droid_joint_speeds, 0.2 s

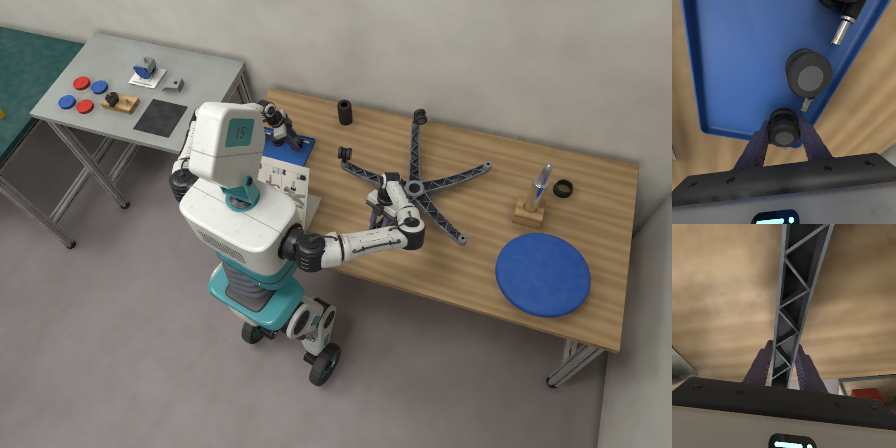R joints 75 45 -101 87 96 -80 50, 397 -248 47, -34 6 -94, -15 -99 0, 38. L joints 81 35 -119 54 -58 44 -47, 617 276 27, 21 -27 -94, 80 60 0, 49. Torso joints 366. Base. Camera -418 -763 1806, 38 33 -87, 53 -84 -9

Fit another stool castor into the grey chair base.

[-0.01, -0.03, 0.02, 0.00, 0.02, 0.02, 0.14, 0.78, 0.35, 0.17, -0.07, 0.37, -0.12, 0.13, 0.25, 0.69, 0.000, 0.000, 0.000, 0.00]
